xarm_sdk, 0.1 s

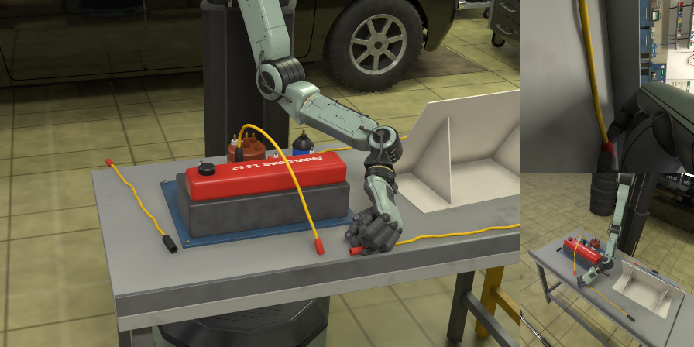R 587 335 5, 45 -58 -68, 81 59 4, 4, tips 22 38 128, 24 69 129, 8 53 79, -13 50 70. Base. Camera 1865 279 843, -88 -11 -46, -13 99 2
arm.set_servo_cartesian([586.9, 335.3, 4.6, 176.7, 46.9, 123.5])
arm.set_gripper_position(26)
arm.move_thumb(21.6, 38.5, 128.1)
arm.move_index(24.5, 69.3, 129.5)
arm.move_middle(8.3, 53.1, 79.1)
arm.move_ring(-13.4, 50.2, 70.4)
base.move(0.0, 0.0, 0.0)

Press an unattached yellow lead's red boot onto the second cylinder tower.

arm.set_servo_cartesian([593.6, 318.4, 2.9, 176.6, 54.7, 120.5])
arm.set_gripper_position(7)
arm.move_thumb(22.8, 40.8, 127.3)
arm.move_index(25.1, 68.4, 129.2)
arm.move_middle(8.3, 53.1, 79.2)
arm.move_ring(-13.4, 50.2, 70.5)
